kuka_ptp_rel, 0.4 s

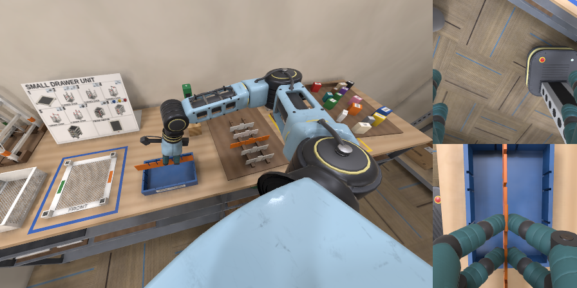R joints 82 51 -92 119 77 -69 98, 440 -107 929, 17 23 -96, 88 -48 4, 0, tips 19 -5 130, 19 8 131, -19 7 131, -19 -6 130. L joints 3 103 18 106 -71 106 -70, 377 427 1142, 0 0 -100, 0 -100 0, 112, tips 19 66 131, 19 -66 131, -19 -66 131, -19 66 131. Torso joints 711. Base. Head -41 53. Camera 109 -48 1403, 45 -40 -80, -66 -75 0

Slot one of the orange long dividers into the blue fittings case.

R: PTP_REL {A1 -4.33, A2 -1.62, A3 -1.81, A4 -2.37, A5 -5.08, A6 3.59, A7 0.51}
L: PTP_REL {A1 0.14, A2 -0.14, A3 -0.06, A4 0.00, A5 -0.10, A6 0.11, A7 -0.03}
